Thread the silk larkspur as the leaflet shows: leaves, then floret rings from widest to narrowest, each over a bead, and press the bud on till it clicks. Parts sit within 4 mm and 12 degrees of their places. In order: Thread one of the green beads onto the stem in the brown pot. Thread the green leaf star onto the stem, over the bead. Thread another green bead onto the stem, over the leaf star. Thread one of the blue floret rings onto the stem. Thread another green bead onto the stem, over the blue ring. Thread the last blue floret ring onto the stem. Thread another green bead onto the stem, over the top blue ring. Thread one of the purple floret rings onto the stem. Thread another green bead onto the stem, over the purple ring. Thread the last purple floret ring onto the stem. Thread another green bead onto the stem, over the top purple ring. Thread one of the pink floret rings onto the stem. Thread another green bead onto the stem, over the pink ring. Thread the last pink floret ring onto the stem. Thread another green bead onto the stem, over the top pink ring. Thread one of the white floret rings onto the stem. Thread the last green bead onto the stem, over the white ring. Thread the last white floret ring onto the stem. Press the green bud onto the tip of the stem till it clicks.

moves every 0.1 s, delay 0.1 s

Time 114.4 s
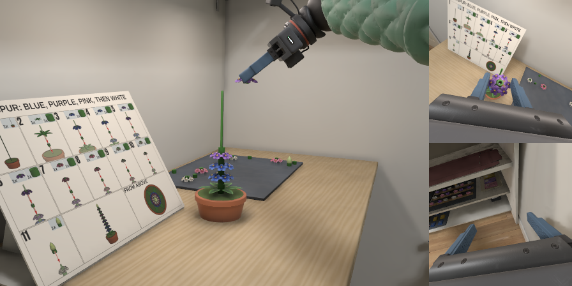C510 R670630556426554540547500588110e819628475 L512505462423564507509500600045e582494339

L502498503
hold
hold
hold
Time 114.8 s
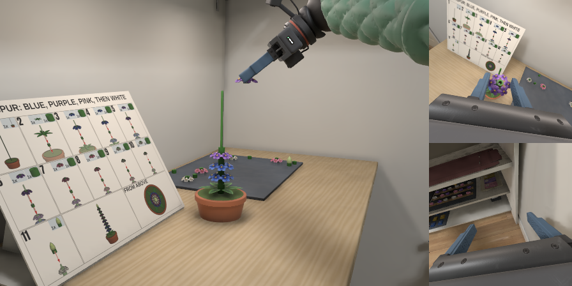C510 R670630556426554540547500588110e818628475 L512505463423564507509500600045e582494340

L495498501
L487498502
L480499503
L477499503
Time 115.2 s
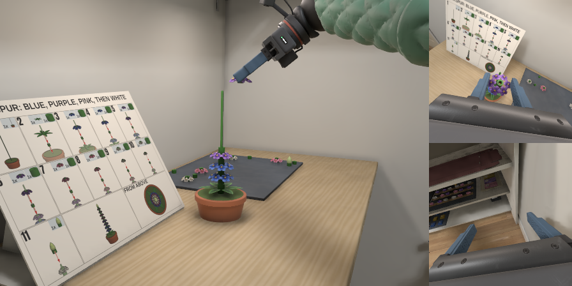C510 R670630556426554540547500588110e818628475 L508505464424564507509500600045e581494341

L480500502500500500500
L486501502
L494504501
L499506500
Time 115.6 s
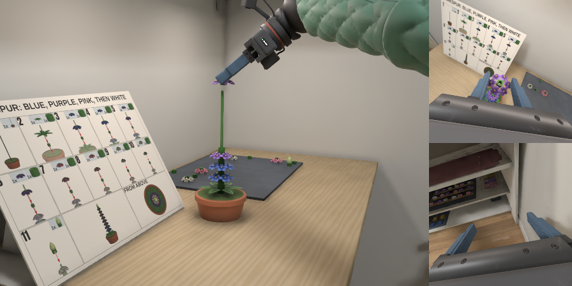C510 R670630556426554540547500588110e818628475 L499506464424564507509500600045e580495343

L501507500
L502508501
L502512501
L501516501
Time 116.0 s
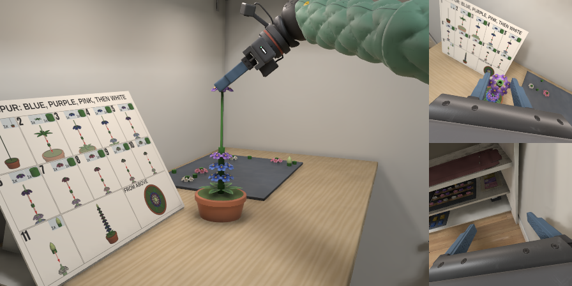C510 R670630556426554540547500588110e819628475 L499510464424564507509500600045e580497343

L501522500e500507498
L502529500
L502533500
L501534501
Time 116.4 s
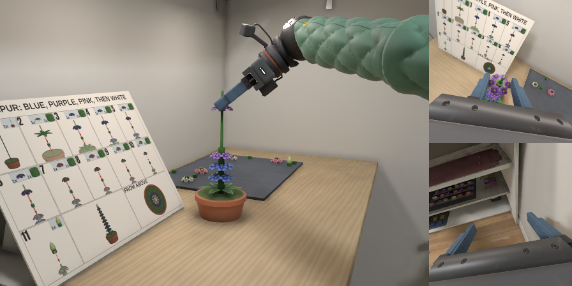C510 R670630556426554540547500588110e819628475 L499522464424564507509500600045e580500342

L501532500
L501528500
L502522500
L502514501
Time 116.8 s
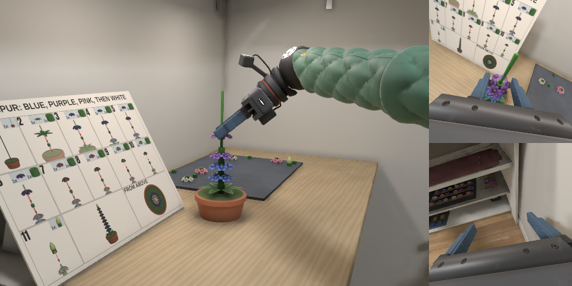C510 R670630556426554540547500588110e819628475 L499535464424564507509500600045e580506341

L501508500
L501502500500500500517
hold
hold
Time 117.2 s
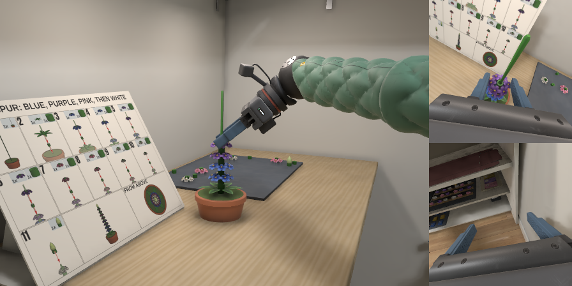C510 R670630556426554540547500588110e819628475 L499539464424564507509500600045e580508341

L501498501
hold
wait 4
L501498499
hold
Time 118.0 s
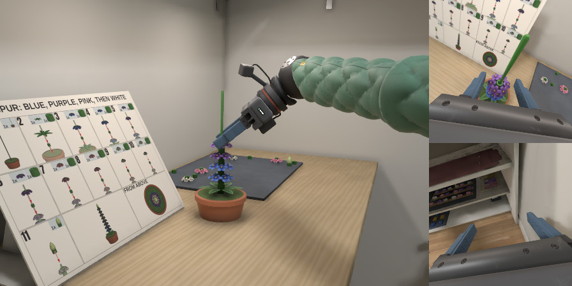C510 R670630556426554540547500588110e819628475 L499539464424564507509500600062e580508341

hold
hold
L511498500e501498498
L523498499e503496495
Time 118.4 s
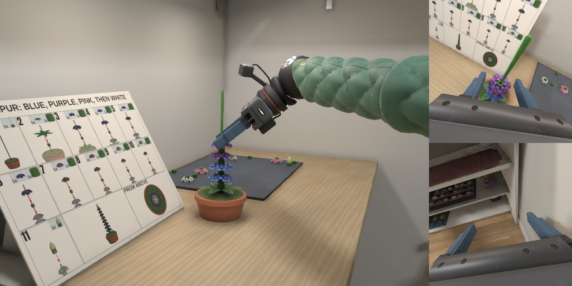C510 R670630556426554540547500588110e819628475 L499539464424564507509500600062e580508341

L534498502500501500500
L539500509
L534501523500502500500
L524504534499503500500
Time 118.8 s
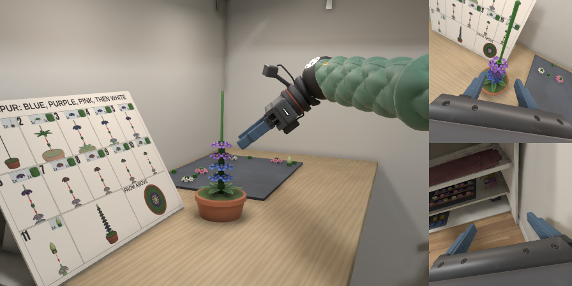C510 R670630556426554540547500588110e818629475 L513539466424564508510499599062e581507339

L513504535
L503503527500502500466
L492504526500502500500
L482505530500503500500
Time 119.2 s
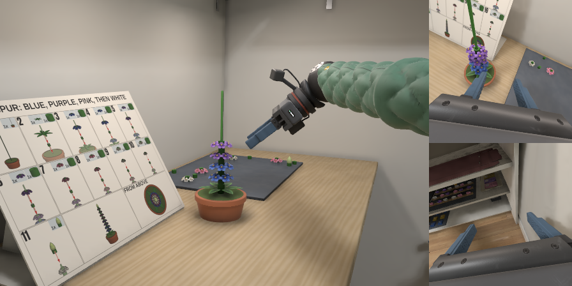C510 R670630556426554540547500588110e818629475 L517542479424564511514500599048e576507348

L475507537500503500500e487502535
L472507540500504500500e488501536
Re498500500 L471507542500504501500
L470509542500504501500
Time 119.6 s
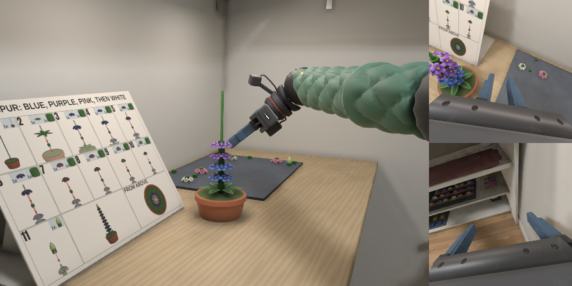C510 R670630556426554540547500588110e818628475 L505546495425565514519500598028e571508362

L470507542501504501500
L470509542501504500500
L470507542500504500500
L470507542500504501500
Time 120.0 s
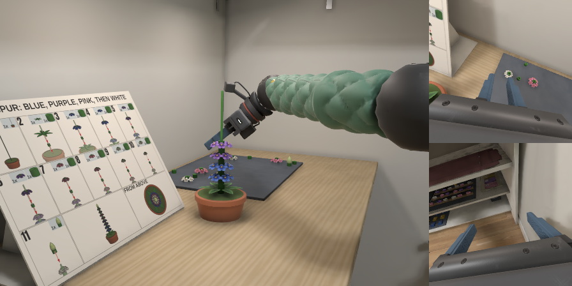C510 R670630556426554540547500588110e818628474 L494550511426565518523500597028e567510380

L470508542500504501500
L470509542500504501500
L470510542500504501500
L471511540501504501500
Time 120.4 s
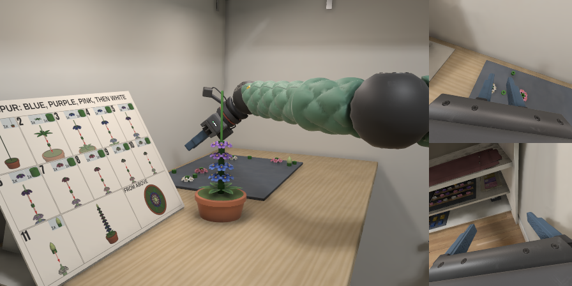C510 R670630556426554540547500588110e819628474 L479555531427565522529501596028e565513399

L473514538501504501500
L477518533
L486518521500501501500e505512535
L493514511500501501500e504507520
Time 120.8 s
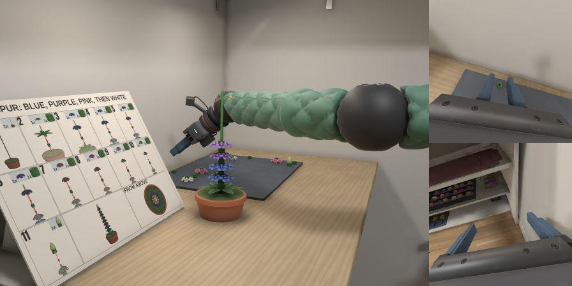C510 R670630556426554540547500588110e819628474 L467562546428565525533500594028e566518419

L498507502e502505509
Le501506507
hold
hold
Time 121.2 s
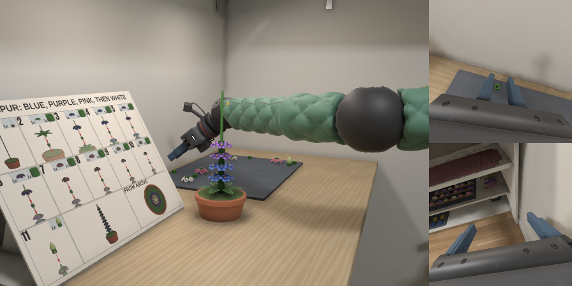C510 R670630556426554540547500588110e819628474 L466565547428564526534500594028e567519423

hold
hold
L500498500
hold
hold
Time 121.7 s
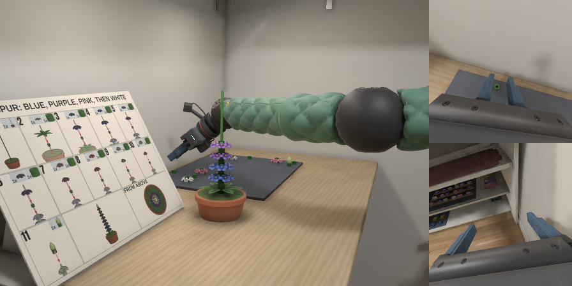C510 R670630556426554540547500588110e819628474 L466566547428564526534500594028e567519423

hold
L501507499
L501517499
L501521499
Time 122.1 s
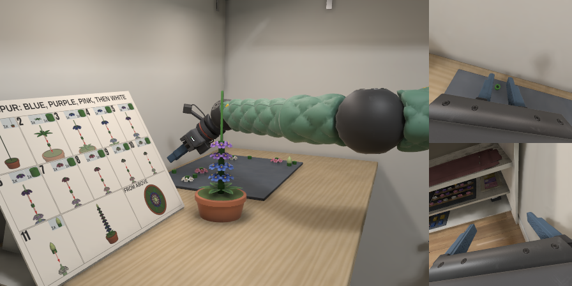C510 R670630556426554540547500588110e819628474 L466568547428564526534500594028e567520423

L501517500
L501509500
L502504500
hold
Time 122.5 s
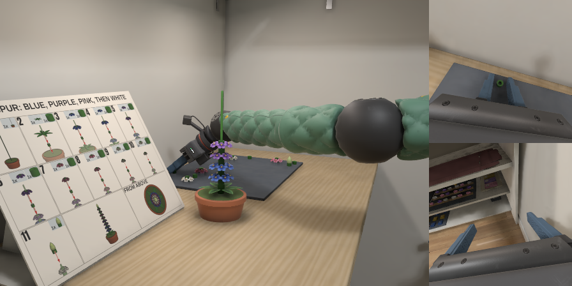C510 R670630556426554540547500588110e819628474 L466575547428564526534500594028e567524423

L501498500
L501498500500500500482
hold
hold
hold
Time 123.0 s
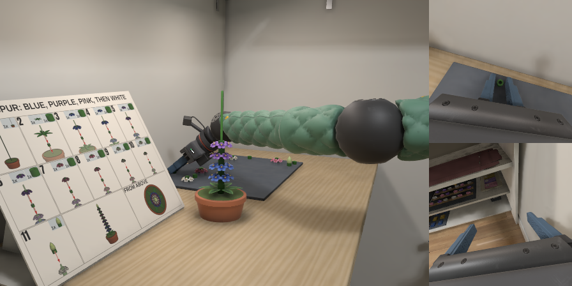C510 R670630556426554540547500588110e819628474 L466575547428564526534500594014e567524424

L501496500
L501488500
L502477499
L504464496500499500500
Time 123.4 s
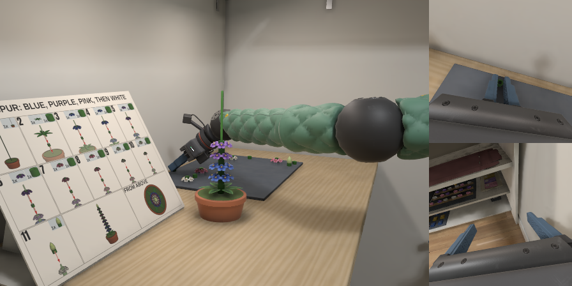C510 R670630556426554540547500588110e819628474 L466573547428564526534500594013e567524423

L507456491500498500500e498481492
Re497502502 L513454481500497500500e496478481
L518460471500496500500e496480470
L522466464500497500500
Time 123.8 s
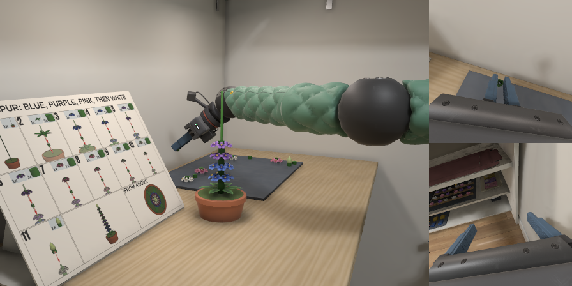C510 R670630556426554540547500588110e819627474 L470555541427564524531500595013e566515417

L525470461500497499500
L526472459500496499500
L525474460499496500500
L525473460499496500500
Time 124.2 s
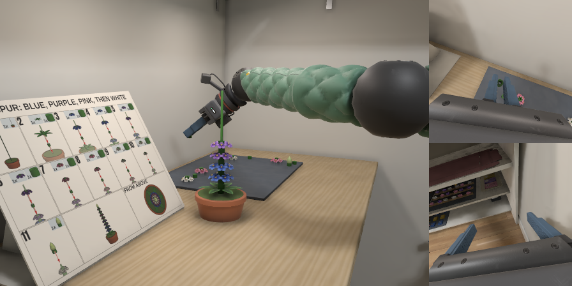C510 R670630556426554540547500588110e819628474 L480543525426564520526500597013e565509398

L526474460500496499500
L526474460500497499500e505488464
L526473459500497500500
L526473459500496500500
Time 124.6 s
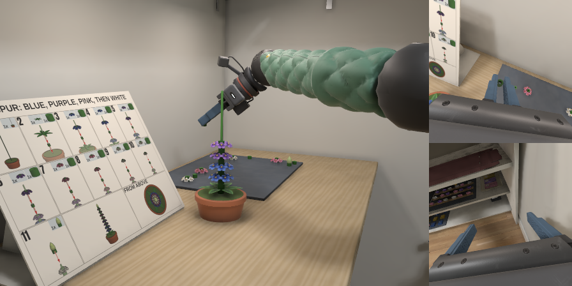C510 R670630556426554540547500588110e819628474 L490533507425564516521500598013e567504380

L525474460499496499500
L526474460499496499500
L526473459500496500500
L526472459500496500500e512491466
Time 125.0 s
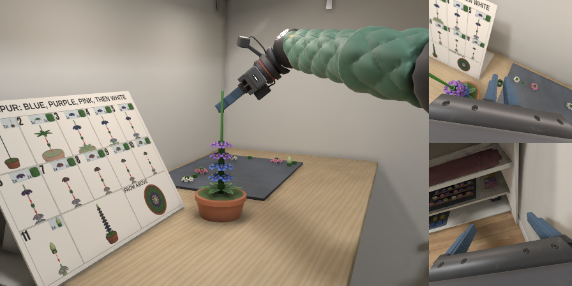C510 R670630556426554540547500588110e819628474 L501522490424564512516500599013e571499364

L525473460500497500500e513491468
L523472459499497499500e514493467
L519474459499496499500e515493467
L508475464
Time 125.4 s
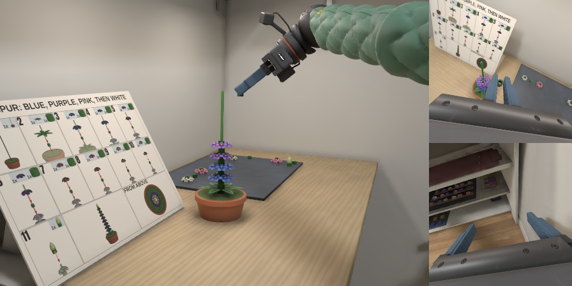C510 R670630556426554540547500588110e819628475 L511511473424564509511500599013e577496349

L495480473500499500500
L486487484
L484495495
L490499501
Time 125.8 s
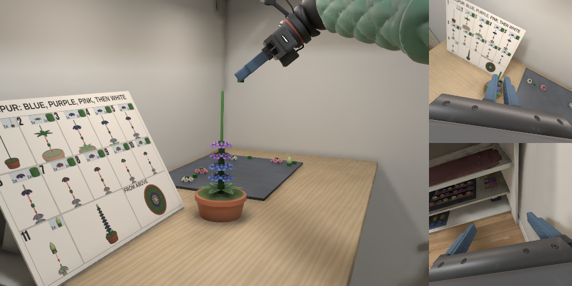C510 R670630556426554540547500588110e818628475 L508504463424564507509500600013e582494340

L497498501
hold
hold
hold
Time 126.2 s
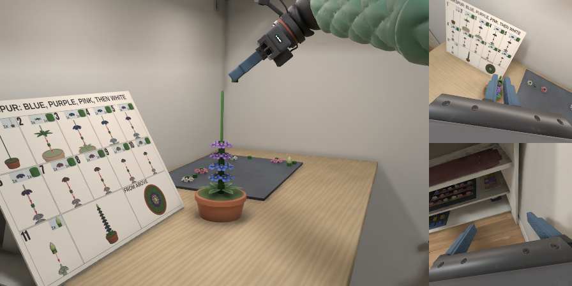C510 R670630556426554540547500588110e819628475 L506504463424564507509500600013e581494341

hold
L501499502
L502499502
hold
hold
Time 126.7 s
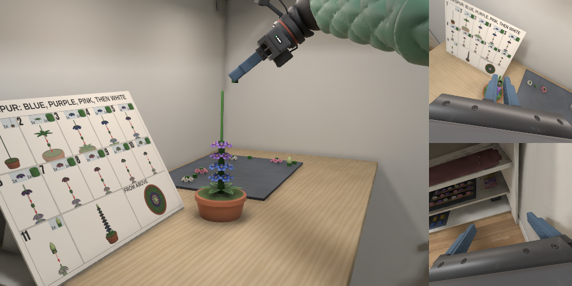C510 R670630556426554540547500588110e819628475 L506505463424564507509500600013e581494341

hold
L494498502
L488499503
L485501503
L488502503
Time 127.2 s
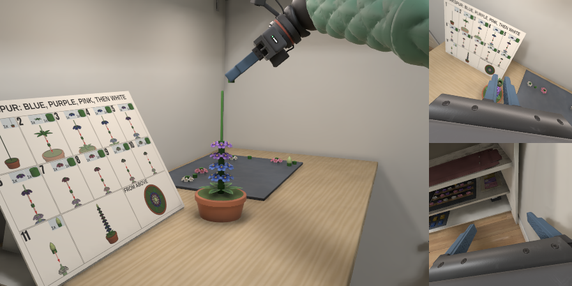C510 R670630556426554540547500588110e819628475 L503505464424564507509500600013e580494342

L494504502
L499506500
L501507500
L502508500
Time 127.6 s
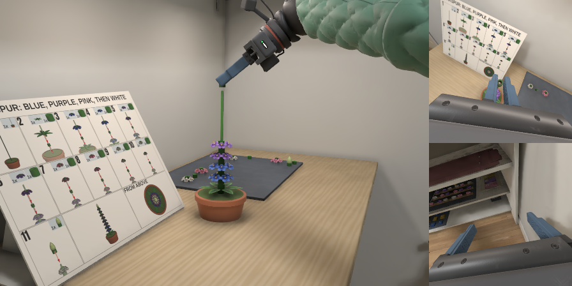C510 R670630556426554540547500588110e819628475 L500508464424564507509500600013e580496343

L502513501
L501519501
L501528501e500508498
L501534500e500510498
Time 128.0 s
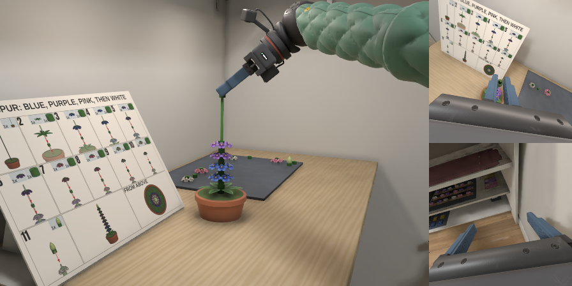C510 R670630556426554540547500588110e819628475 L500514464424564507509500600013e580498343

L502536500
L502536500
L501528500
L501519500
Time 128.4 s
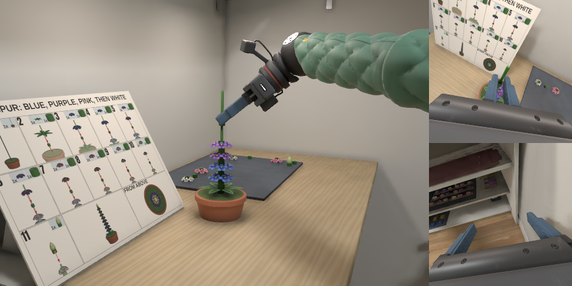C510 R670630556426554540547500588110e819628475 L500529464424564507509500600013e580503341

L502509500
L502504500500500500515
hold
hold
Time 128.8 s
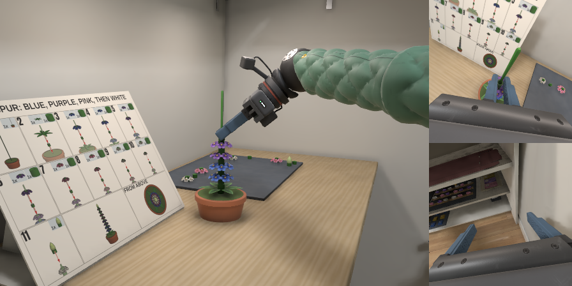C510 R670630556426554540547500588110e819628475 L500535464424564507509500600013e580505341

hold
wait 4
L501497500
hold
hold
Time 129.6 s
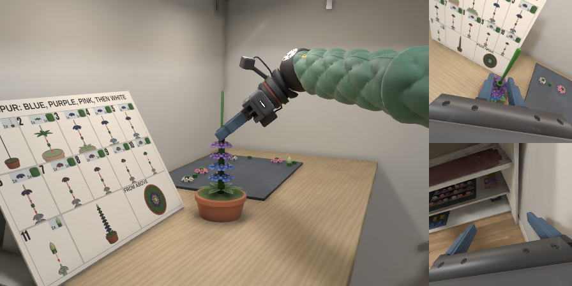C510 R670630556426554540547500588110e819628475 L500535464424564507509500600028e580505341

hold
L512498500
L522498499
L532499503
L534502511500501500500
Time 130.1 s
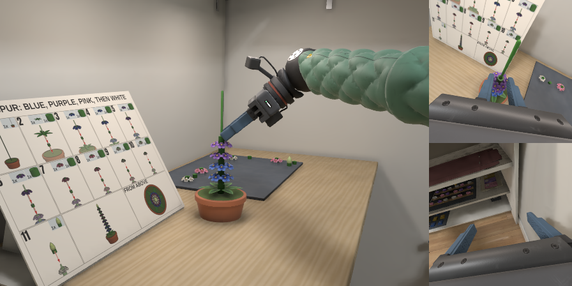C510 R670630556426554540547500588110e819628475 L504535464424564507509500600028e581506339

L524506526499503500500e492499516
L512509538500504500500
L503507538500504500500
L499506530500503500528
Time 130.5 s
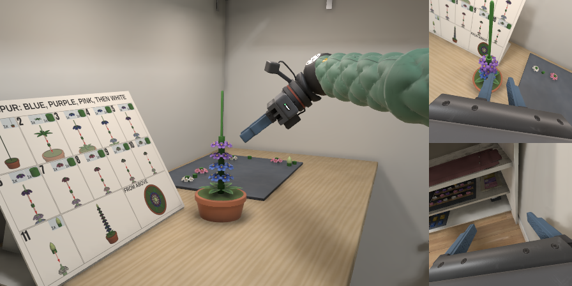C510 R670630556426554540547500588110e818628475 L514538474424564510513500599028e578505345

L496505529500503500500
L493507535500503500500
L489509543500504500500
L486511549500505500500
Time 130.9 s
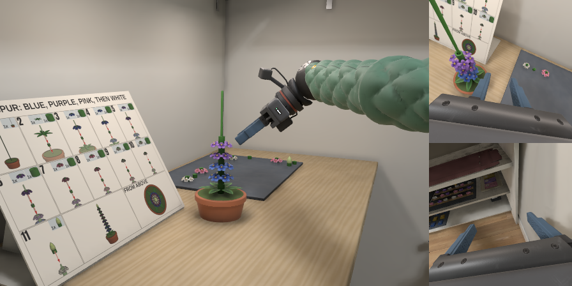C510 R670630556426554540547500588110e818628474 L511541487425564513517500599053e573507356

L484511549500505501500e488504544
L484511549500505501500
L483510548500505500500
L482511549501506500500
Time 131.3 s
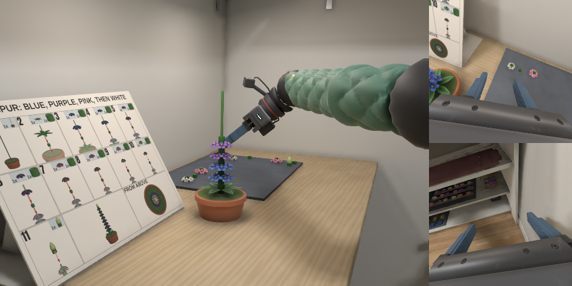C510 R670630556426554540547500588110e818628474 L504547508426564518524500597056e568508374

L481511549501506501500
L481512548500505501500
L482512549500505501500
L483514547500505500500
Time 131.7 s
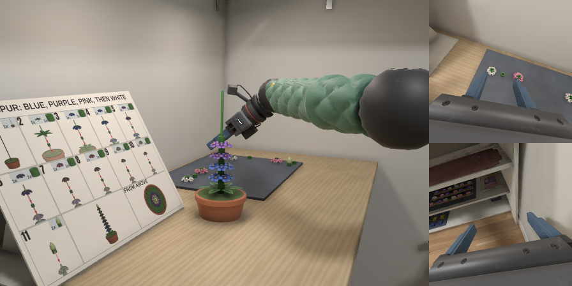C510 R670630556426554540547500588110e818628474 L495553529428565524532500595056e565512394

L484518543500505500500e501511546
L485521538501504501500e503512540
Re497502502 L490520525501503501500
L496516512
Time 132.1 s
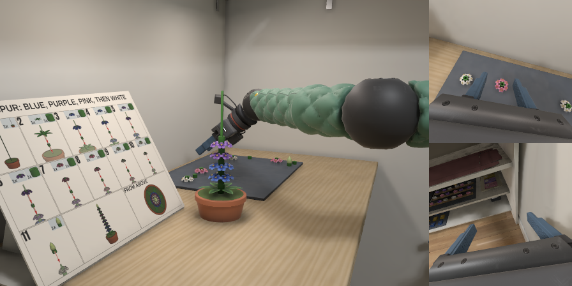C510 R670630556426554540547500588110e819627474 L488561547429565529538500593056e565516412

L499509503
hold
hold
hold
